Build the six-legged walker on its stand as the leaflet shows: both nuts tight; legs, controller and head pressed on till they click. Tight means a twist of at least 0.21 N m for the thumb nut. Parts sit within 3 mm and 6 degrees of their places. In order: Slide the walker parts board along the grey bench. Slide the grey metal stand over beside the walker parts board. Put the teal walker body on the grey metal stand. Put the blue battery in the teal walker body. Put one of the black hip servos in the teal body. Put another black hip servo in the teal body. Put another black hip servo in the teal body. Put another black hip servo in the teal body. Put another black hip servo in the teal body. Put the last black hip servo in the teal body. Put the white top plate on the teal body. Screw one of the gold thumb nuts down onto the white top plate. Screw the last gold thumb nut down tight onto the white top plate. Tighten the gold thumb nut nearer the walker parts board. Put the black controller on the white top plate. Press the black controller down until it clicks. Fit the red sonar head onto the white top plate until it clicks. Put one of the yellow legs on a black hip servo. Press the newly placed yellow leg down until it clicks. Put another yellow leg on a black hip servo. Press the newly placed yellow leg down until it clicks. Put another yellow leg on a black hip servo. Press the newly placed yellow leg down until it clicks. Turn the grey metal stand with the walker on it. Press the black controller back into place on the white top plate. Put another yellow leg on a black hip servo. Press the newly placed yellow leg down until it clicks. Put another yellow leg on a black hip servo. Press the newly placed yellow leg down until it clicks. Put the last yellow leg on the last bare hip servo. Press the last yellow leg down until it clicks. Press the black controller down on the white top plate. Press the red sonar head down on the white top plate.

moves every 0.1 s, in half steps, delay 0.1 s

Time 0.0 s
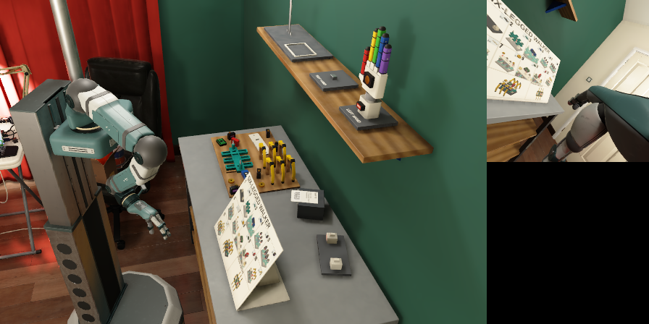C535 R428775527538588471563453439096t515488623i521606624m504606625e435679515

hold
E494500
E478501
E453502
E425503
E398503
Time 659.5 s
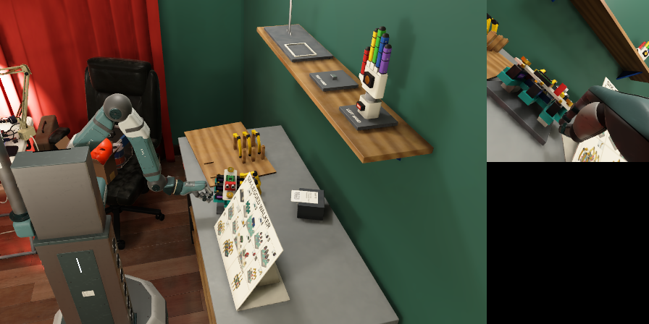C535 R468795595554584504584446506000t513540623i519550625m506543568e394681586

R500522500
hold
hold
hold
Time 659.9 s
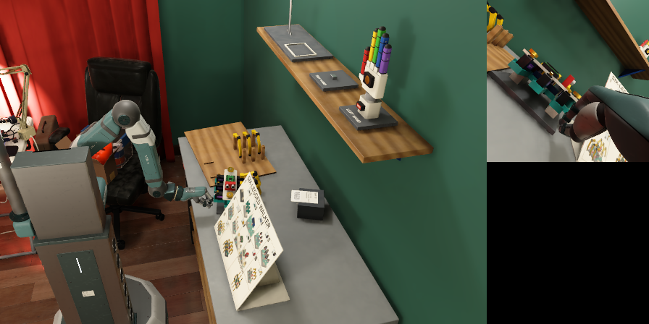C535 R468801595554584504584445506000t513540623i519550625m506543568e399686587

hold
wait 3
R500516500i500502500
R498534499
R498544499
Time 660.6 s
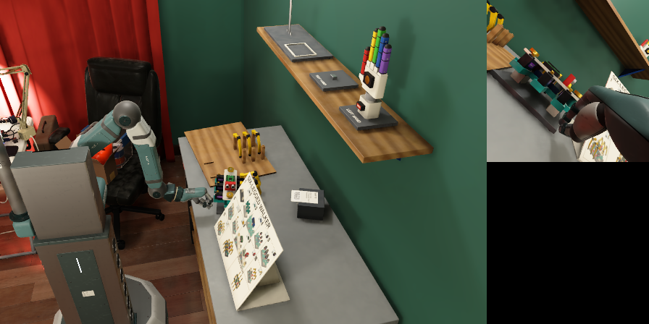C535 R468803595554584504584445506000t513540623i519550625m506543568e400686587

R502542501
R513530501
R524514500
R527506499t501504498i500500499
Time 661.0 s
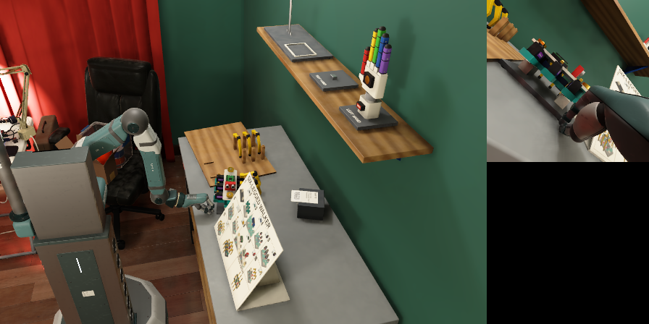C535 R470810595555584504584445506000t513541623i519550625m506543568e406694587

R528504497t502508497i501495497m500500499
R528504497502502501500t502510496i502493496m500500497
R533504495t502507497i501500499
R537504497t502501500i499510503m500500497
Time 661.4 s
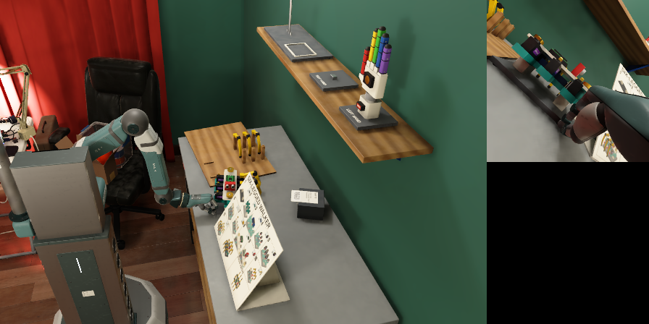C535 R475810595554584504584446505000t510541622i520540622m506544567e406695587

R539502496t504507500i499509503m500501499
R539504496498500499500t505509500i499508503m500501501
R539504496m500500502
R540504498t506509499i499506502m500500502
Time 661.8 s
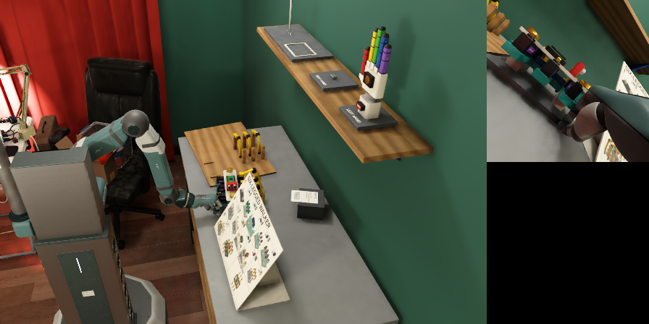C535 R480810594554584503584446505000t508542623i519540622m506544566e407696586

R542504499t506509499
R541504501501500498500m500500501
R541504501t507510498i499505502
R539504500
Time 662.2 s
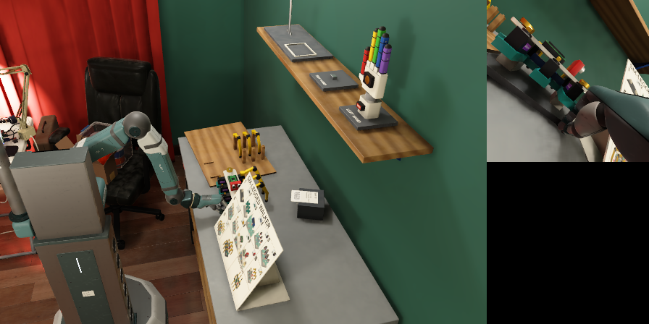C535 R486810593554584503584446504000t508543624i519540621m506544567e408697586

R537506501t507510498
R526504501
Ri499504501
Rt508510498
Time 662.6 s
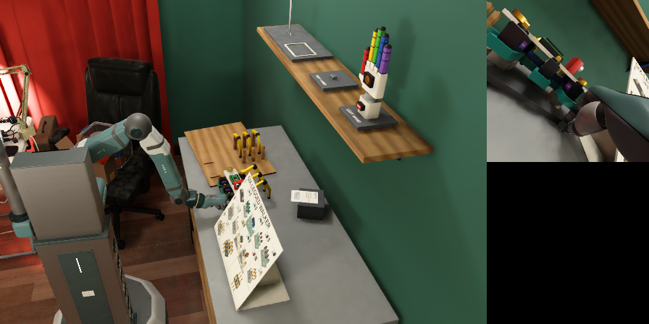C535 R490810594554584504584445503000t508544624i519541622m506544568e409699586

Ri499502501m500500501
Rt508499500i498509503m500500503
Rm500499504
Rm500500504
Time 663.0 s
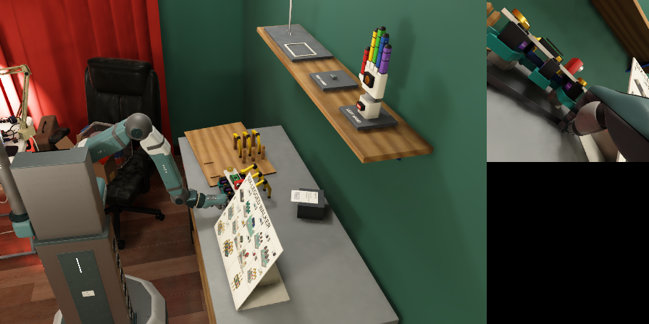C535 R491810595555584504584445503000t507544624i518542622m506544570e409699586

R507504494t508500501m500500503
Rm500500502
hold
R507504494m500500501
R507504494497500501500
hold
Rt507500501i499509503
hold
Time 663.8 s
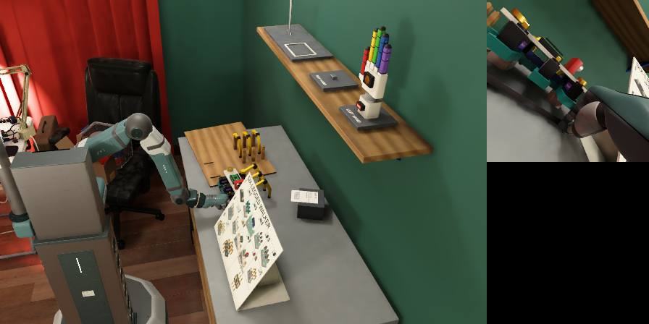C535 R491810594554584504584445503000t508543624i518542622m506544574e409699586

hold
Rt506499500i500509503
Ri500510503
hold
Rt505499501
hold
Ri500511504
Rt504499501
Ri501511504
hold
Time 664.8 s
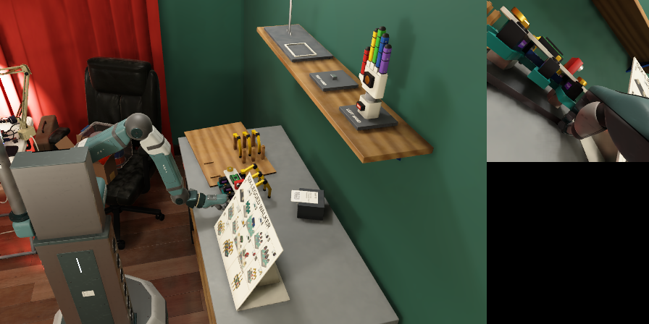C535 R491810594554584504584445503000t508543624i519541622m506544574e409699586

hold
Rt503498500
hold
Ri501511504
Rt502499500
Ri502510503
Rt502500500m500500499
R507502499t502502500i502508503
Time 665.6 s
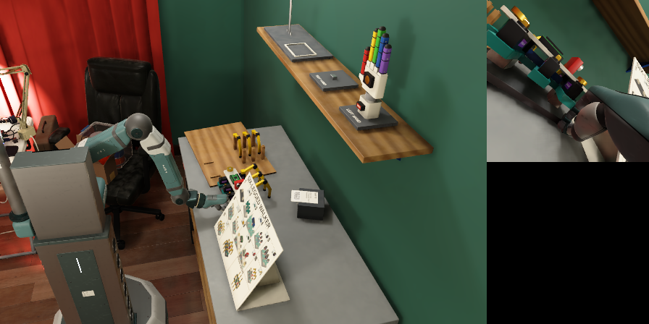C535 R491810594554584503584445504000t508543623i520541622m506544574e409699586

R515502500m500500497
R527502503m500500497
R532502506t504507499i502508503m500500497
R538504508498498499500t505510499i501508504m500500498
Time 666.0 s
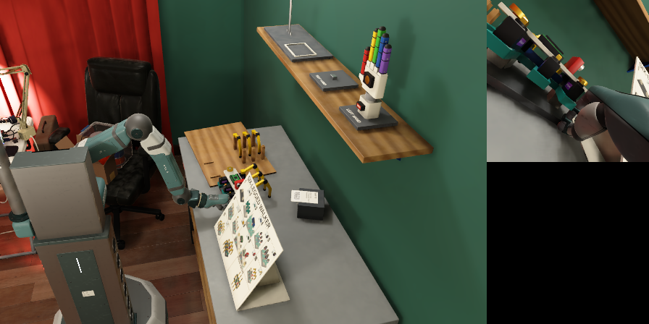C535 R493810595554584503584446504000t507542623i520537620m506544571e409699586

R538504508t506510499i501508504m500500498
R538504508i500507504
R538502508
R537502510498498499500t507508499
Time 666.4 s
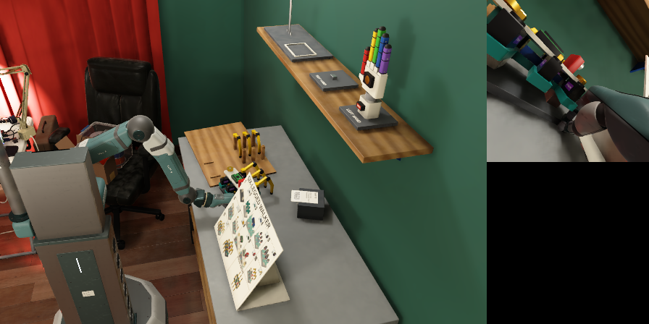C535 R499810596554584504584446504000t508545624i520537620m506544569e410701587

R537504510t507509498i499507503
R534504511
R534504511496498498500i499506504
R533502510t507510498i499505504m500500499
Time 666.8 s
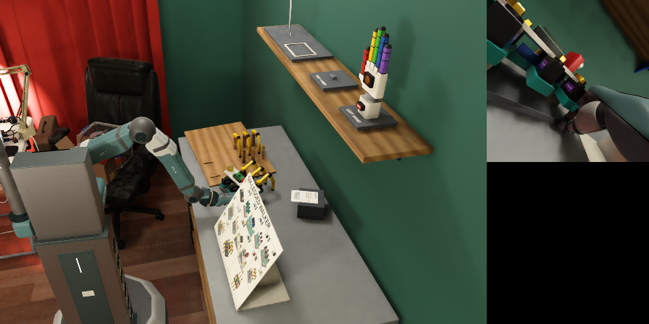C535 R504810598554584505584446505000t508546624i519537619m506544569e411703588

R524502506t508511497i499504503m500500498
Rt508512497i499503502m500500497
Rt509514496i500501501
Rt509515496m500500497
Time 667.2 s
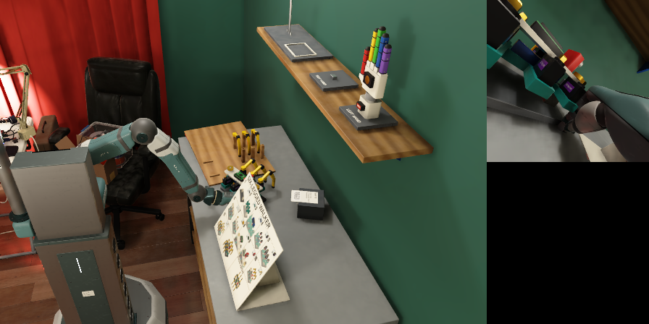C535 R508810599553584505584447505000t507546624i519538621m506545567e412705588

Rt509515495i500499499
Rm500500497
hold
R503504497
R502504496t509514496i501498499m500500498
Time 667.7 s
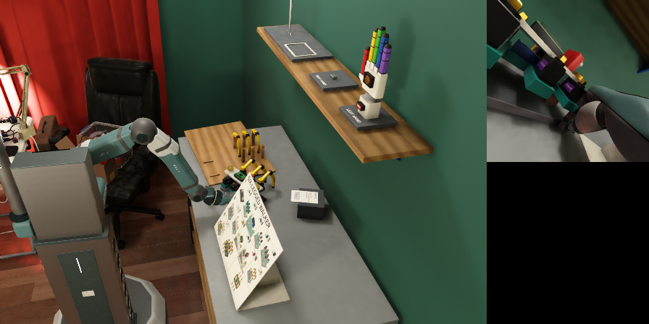C535 R507810599553584505584446505000t508547623i519538620m506546565e412705588

R493504490
R482502485
R471502482496502498500
R464500482t504496502i494510504
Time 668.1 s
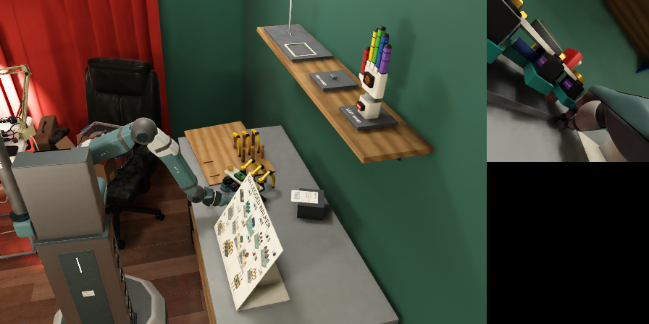C535 R506811598554584504584446505000t511550623i522540622m506546564e412704588

R469492482496502498500t504493501m500498502
R475484482m500497505
R478470486m500498507
R484456493m500500504
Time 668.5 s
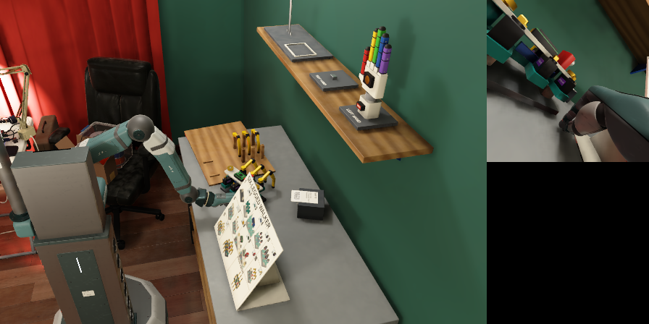C535 R499808594554584502584446505000t508546623i518545624m506544568e410701586

R490442498500500500500t507492502i498510503m500500504
R496432500t507484503i497521504m500500503
R498424499t506478501i498525502m500500503
R500420500t506480501i499523502
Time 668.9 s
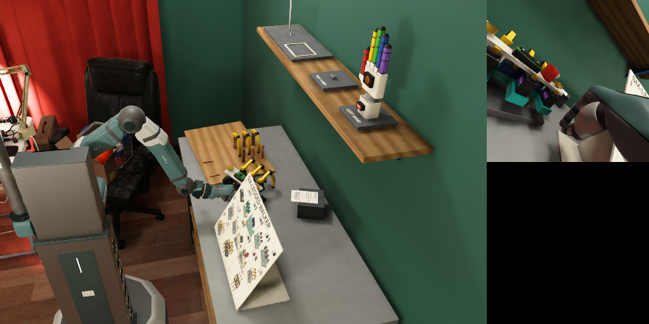C535 R497795594555584502584445505000t511537624i516555627m506544573e403691586

R500424500t502489499i500514499
R500432500i500505499
R500448500
R500462500i499499499
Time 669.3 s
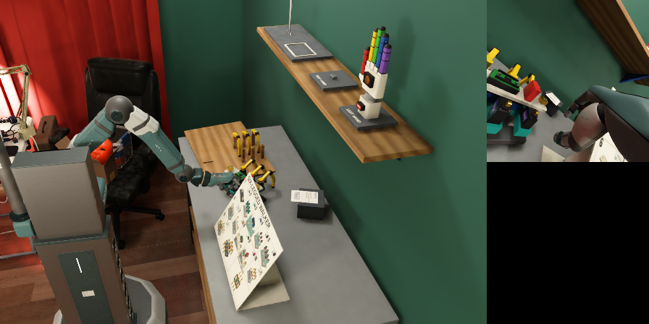C535 R497780594554584502584446505020t515523624i516572626m506544574e394681585

R500480500
hold
hold
B501500500
B507500494
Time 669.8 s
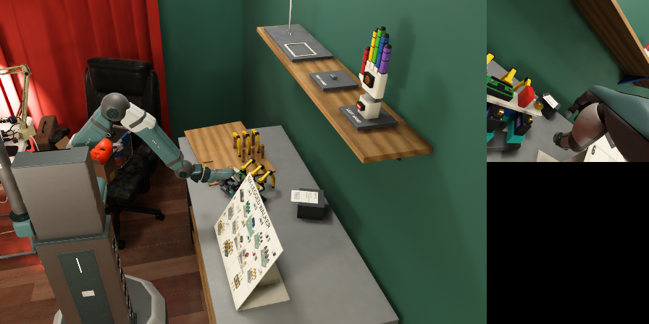C535 R497776594554584502584446505020t515522624i515571625m506544574e391678585

B518500482
B532499469
R501500503 B544498459
R500500500 B553498451
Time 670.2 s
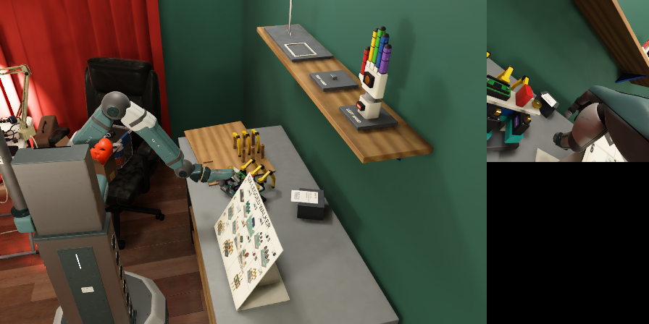C535 R497776593554584499584446501020t515522624i515571625m506544574e391678590

B559497445
B562497440
R501500498500500500500 B563497441
R500500498 B560497444
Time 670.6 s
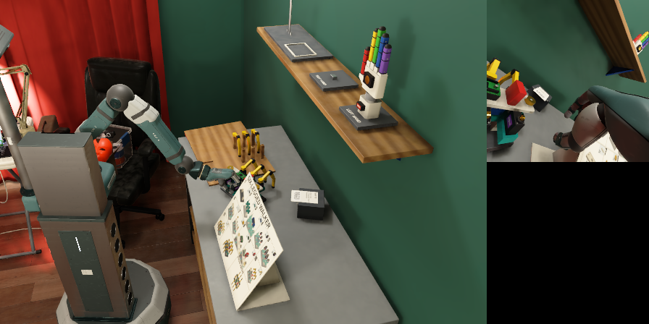C535 R497776591554584490583446487020t515522624i515571625m506544574e392678605

B553497449
B544498459
R500500498 B533499471
B520499482
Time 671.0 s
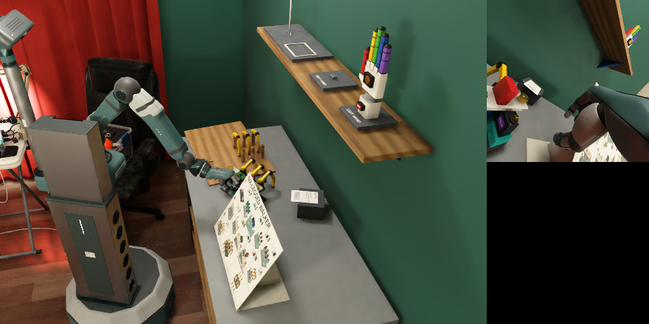C535 R497776589551584482580446474020t515522624i515571625m506544574e394678620

R500500498
R500500498
hold
hold
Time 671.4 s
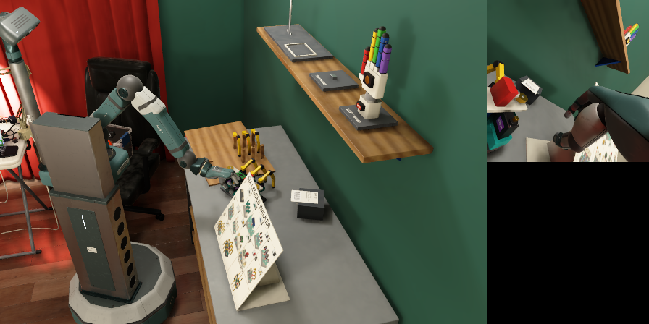C535 R497776590551584481579446472020t515522624i515571625m506544574e396678623

hold
hold
R499500520502498502500
R499500542504494504500
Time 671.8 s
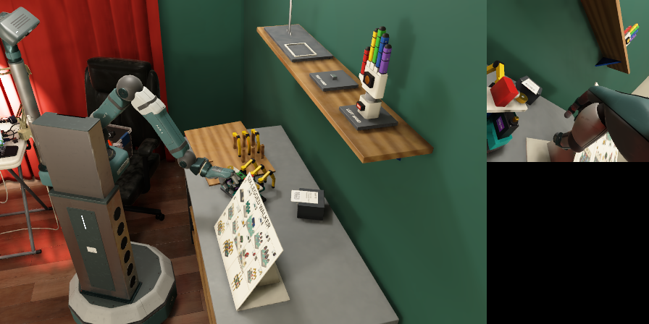C535 R497776590551584481579446472020t515522624i515571625m506544574e396678623

R498498564504490506500
R498498580504486508500
R497498594506484512500
R499498604508484512500
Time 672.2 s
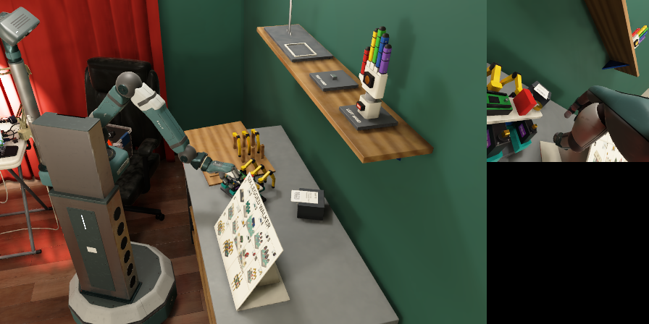C535 R496776602548587486583450476020t515522624i515571625m506544574e394676627

R499498610508482512500
R497500614506482512500
R497498614506480514500
R499498614506482514500
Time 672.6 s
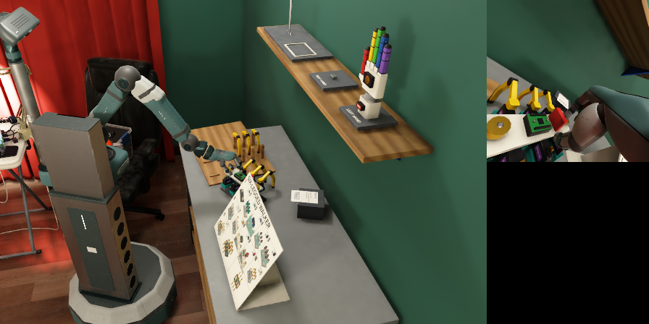C535 R496776625541591496590459485020t515522624i515571625m506544574e391673635

R499498614506482514500
R499498614504482512500
R499498612504482512500
R499500614504482514500
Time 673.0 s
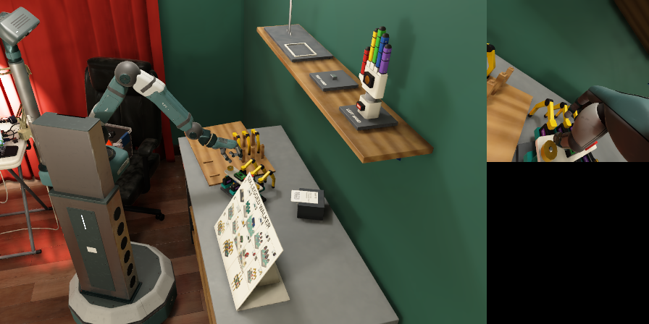C535 R495776648532595504595468497020t515522624i515571625m506544574e390672642

R497500614502482514500
R497498614502482514500
R497498614502482514500
R497500614500482514500
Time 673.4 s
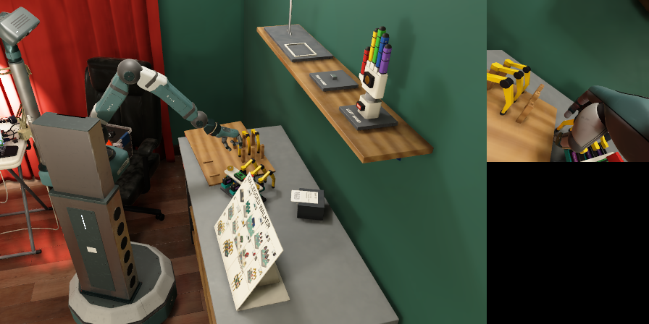C535 R494776672521597509597478509020t515522624i515571625m506544574e391672650

R497500614500482514500
R497498614500484512500
R497498614500484512500
R497500612500486512500
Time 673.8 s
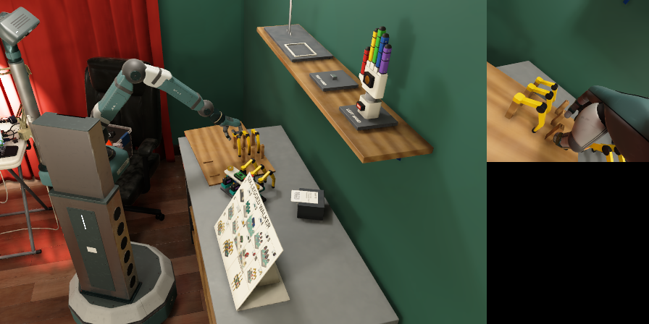C535 R493776695510599510597488522020t515522624i515571625m506544574e394676658

R497500602498488512500
R496502584498490510500
R497514554500494506500
R497524526500496502500
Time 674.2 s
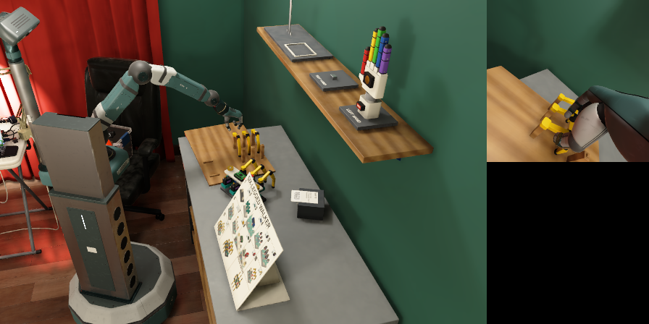C535 R493776716500600509595498531020t515522624i515571625m506544574e397681666

R500518508
hold
hold
hold
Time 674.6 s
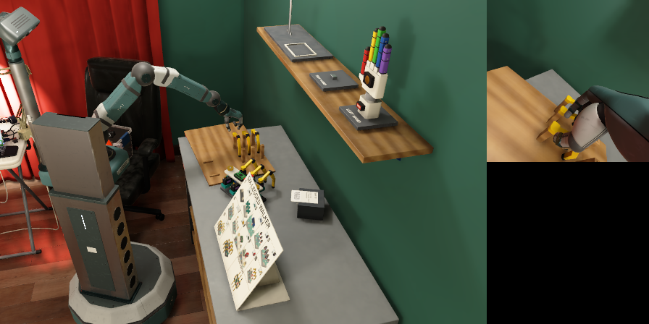C535 R493780719498600509594499533020t515522624i515571625m506544574e399684668

hold
R502512504
R504524506502502500500
R504530504
R502532502
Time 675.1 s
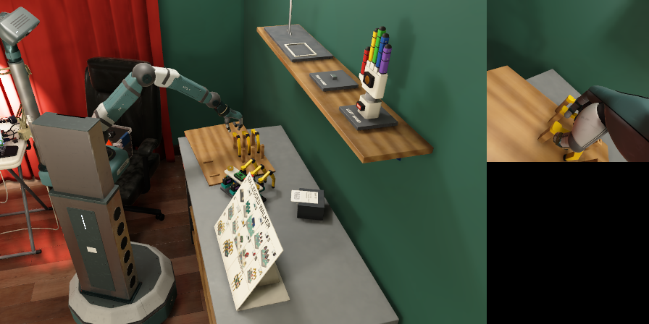C535 R493782720499600510595498532020t515522624i515571625m506544574e400685669

R500528500
R500524500
R498514500
R500504500
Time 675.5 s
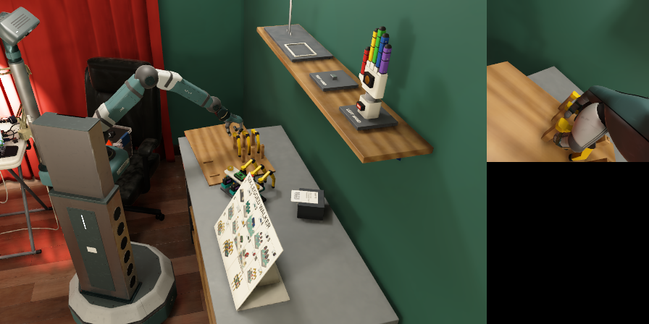C535 R493788720498599510595498532020t515522624i515571625m506544574e402688670

hold
Rt501504500i500495500
hold
Ri500495500
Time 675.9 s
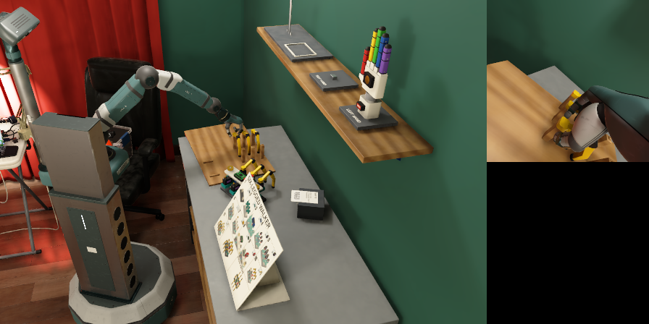C535 R493789720499599510595498532018t515524624i515569626m506544574e402688670

Rt500503501i500495500
Ri500495500
Rt500503500i500495500
Rt499505500i500495500
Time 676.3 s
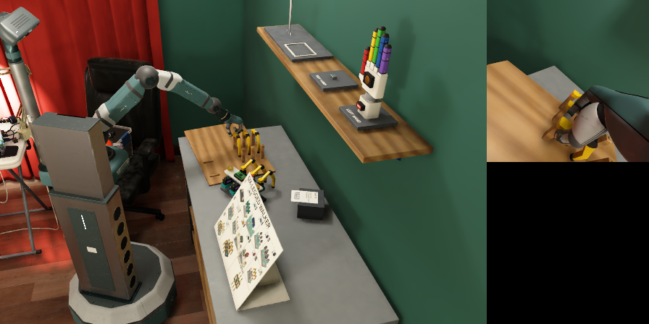C535 R493789720499599510595498532011t515527625i515563626m506544574e402688670

Rt500505500i500499500
Rt500505500
Rt501510497i502487496m500500499
Rt502520492i504475490m500500497
Rt503529487i506467484
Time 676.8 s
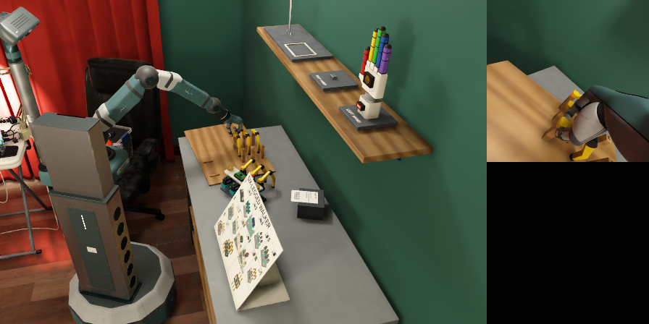C535 R493789720499599510595498532007t515531625i515562626m506544574e402688670

Ri506469485m500500497
Rt503529488i506469485m500500497
Rm500500497
Rm500500497
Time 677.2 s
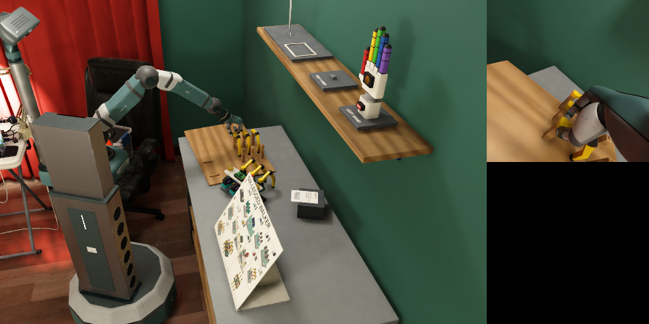C535 R493789720499599510595498532005t515532624i516560626m506544570e402688670

hold
R498498500m500500497
R498490500
R498482498m500500497
R490474488
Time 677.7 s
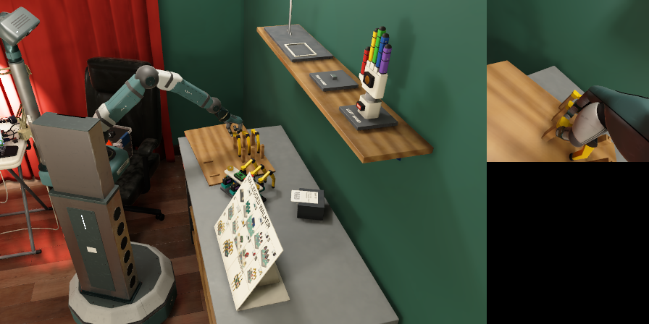C535 R493788720499599510595498532005t515532624i516560626m506545566e402687670

R483476474500502500500m500501497
R477488459500504500500
R473506455500506500500
R481522469
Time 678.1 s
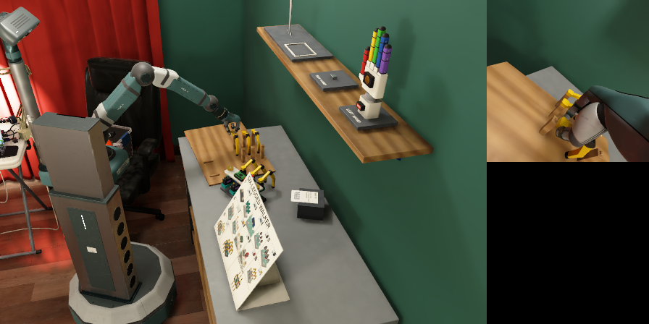C535 R490784715499600510595498531006t515532624i516560626m506545563e398683667

R494530488
R500524498
hold
hold
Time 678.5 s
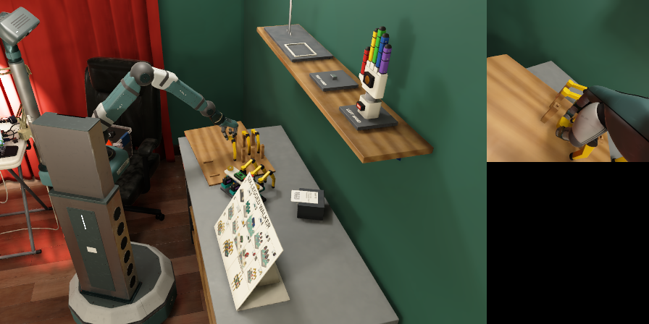C535 R488789711499600510596498529006t515532624i516560626m506546562e399682666

hold
R504500500504504502500t504526489i505472487
R508500500508510502500t503520493i503478491
R512500500512516502500t503515495i503482494
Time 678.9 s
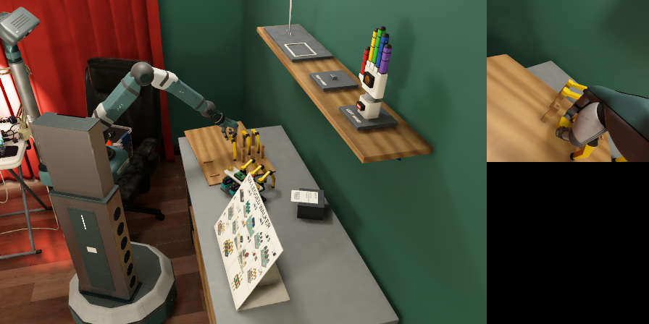C535 R488789711499599511596498528006t515532624i516560626m506546562e399683666

R516500500514520502500t502513496i503485495
R518502498518524502500t501510497i502487496
R518502498520526503500t500509498i501489497
R518500496522526503500t500508498i501490497
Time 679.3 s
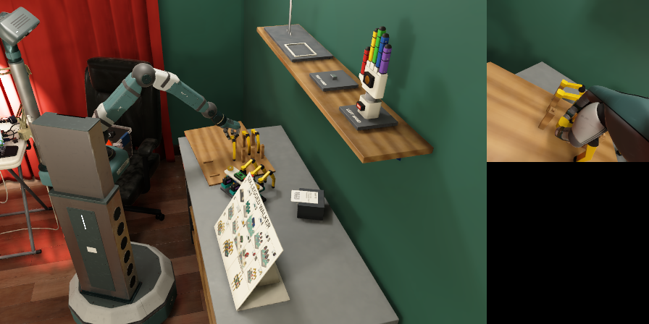C535 R491789712499598521599498514007t516531624i516560626m506546562e400684666

R520500497522526501500t500508498i501491497
R518502494522526499500t500507498i501492497m500500501
R516502494524524497500i501493498m500499501
R516502492524524497500m500499502
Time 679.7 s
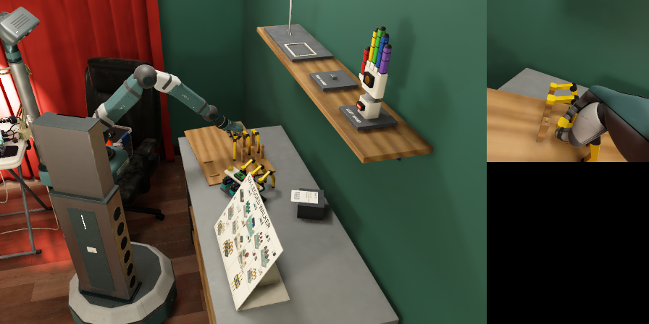C535 R495789712504593537600498494008t516530624i515560626m506545562e402685665

R516502492524524497500
R514502492526522495500t501506499
R512504492526520493500m500500501
R510504492522518493500i501493498
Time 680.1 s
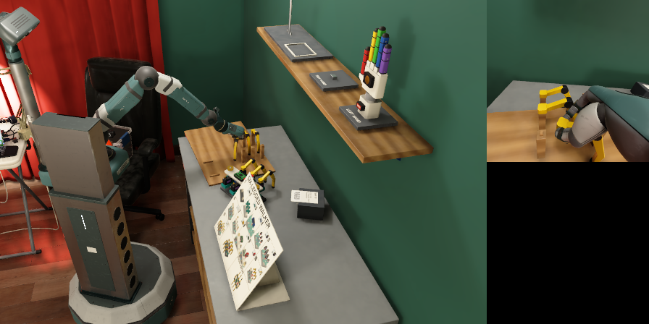C535 R499789711514584552597498476008t516530624i515560626m506544564e403686665

R508504494520514495500m500500501
R504506496514510496500m500500502
R502506498510508496500
R500508500506504498500
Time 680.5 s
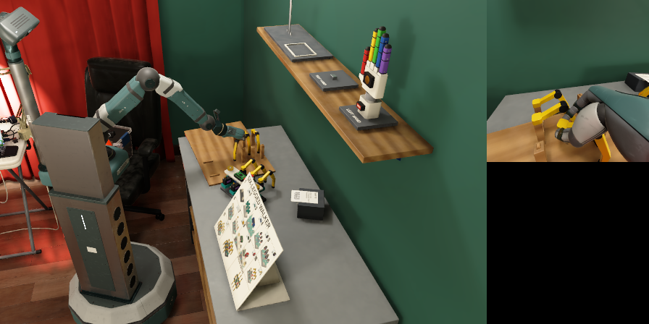C535 R501788710524575561594498466008t515529625i515560626m507544564e404687664

hold
hold
R498510502t502510497i501491497
R498508502t503519494i503482494m500500503
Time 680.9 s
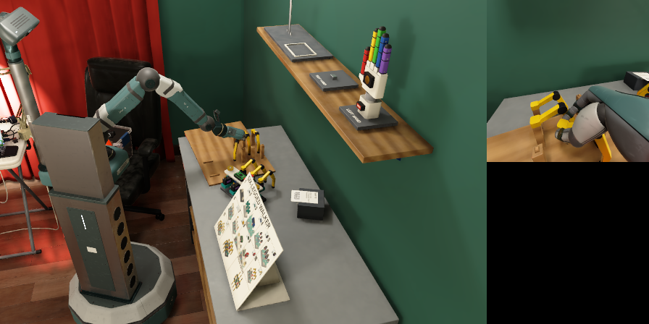C535 R502788709525574562593498464008t515529625i515560626m507544564e405688664

R496500504t504529489i505473488m500500502
R496488506t505531487i506470485m500500501
R498466506t505532487i506470485m500500499
R498446506t504528489i505473487
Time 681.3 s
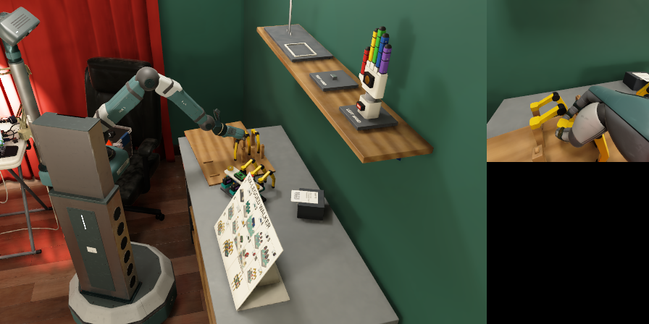C535 R502786709525574562593498464006t515531624i516559626m507544565e404687664

R498428504i505474488
R498416502i505473488m500501499
R500408498
R500410488500502500500
